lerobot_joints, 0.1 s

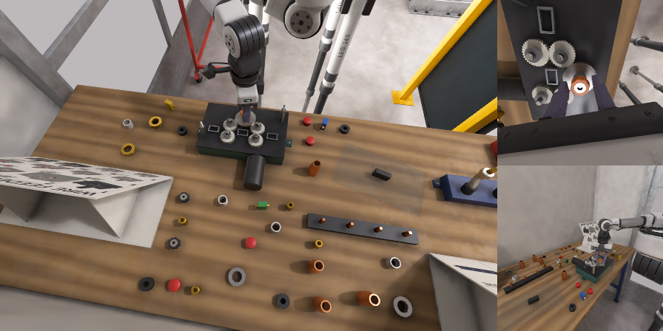R joints 103 107 -78 144 -71 83 116, 489 -129 88, 0 0 -100, -96 -28 0, 38. Torso joints 591. Base. Camera 911 -53 609, -44 -7 -90, -16 99 0
{"j1.pos": 102.7, "j2.pos": 106.8, "j3.pos": -78.2, "j4.pos": 143.8, "j5.pos": -70.9, "j6.pos": 83.3, "j7.pos": 115.6, "grip.pos": 35, "t1.pos": 591.0, "forward.pos": 0.0, "left.pos": 0.0, "turn_left.pos": 0.0}

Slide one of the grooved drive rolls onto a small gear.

{"j1.pos": 103.0, "j2.pos": 107.7, "j3.pos": -75.2, "j4.pos": 143.1, "j5.pos": -68.0, "j6.pos": 84.5, "j7.pos": 115.1, "grip.pos": 35, "t1.pos": 591.1, "forward.pos": 0.2, "left.pos": 0.1, "turn_left.pos": 0.0}
